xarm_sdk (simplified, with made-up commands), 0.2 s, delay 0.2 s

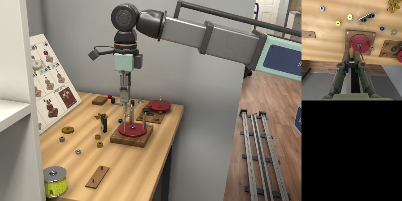R 704 22 149, -1 -1 -100, -1 -100 1, 11. Base. Camera 557 847 466, 8 -93 -36, -99 -10 4
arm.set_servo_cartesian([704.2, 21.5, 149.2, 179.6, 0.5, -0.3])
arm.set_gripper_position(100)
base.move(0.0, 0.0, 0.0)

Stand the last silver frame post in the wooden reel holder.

arm.set_servo_cartesian([704.1, 21.1, 138.7, 179.6, 0.6, -0.3])
arm.set_gripper_position(67)
base.move(0.0, -0.2, 0.0)
